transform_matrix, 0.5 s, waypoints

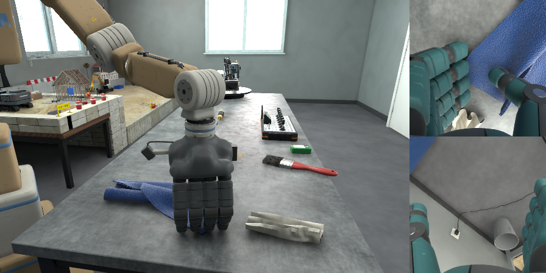R 662 -242 178, 0 0 -100, 0 100 0, 156, tips 0 -96 181, 43 93 184, 14 93 184, -14 93 184, -43 93 184. L 596 416 28, 1 0 -100, -87 50 -1, 29, tips 0 30 180, 43 -25 184, 14 -25 184, -14 -25 184, -43 -25 184. Camera 1003 144 368, -78 54 -32, 57 82 0
right matrix: -1.000 0.000 -0.002 0.662 0.000 1.000 -0.002 -0.242 0.002 -0.002 -1.000 0.178; gripper: 0.156; thumb: 0.000 -0.096 0.181; index: 0.043 0.093 0.184; middle: 0.014 0.093 0.184; ring: -0.014 0.093 0.184; little: -0.043 0.093 0.184
left matrix: -0.499 -0.867 0.006 0.596 -0.867 0.499 -0.002 0.416 -0.002 -0.006 -1.000 0.028; gripper: 0.029; thumb: 0.000 0.030 0.180; index: 0.043 -0.025 0.184; middle: 0.014 -0.025 0.184; ring: -0.014 -0.025 0.184; little: -0.043 -0.025 0.184

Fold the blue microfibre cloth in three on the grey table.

right matrix: -1.000 -0.001 -0.002 0.662 -0.001 1.000 -0.001 -0.242 0.002 -0.001 -1.000 0.178
left matrix: -0.499 -0.867 0.010 0.590 -0.867 0.499 -0.007 0.419 0.002 -0.012 -1.000 0.023; gripper: 0.014; thumb: 0.000 0.023 0.181; index: 0.043 -0.015 0.184; middle: 0.014 -0.015 0.184; ring: -0.014 -0.015 0.184; little: -0.043 -0.015 0.184
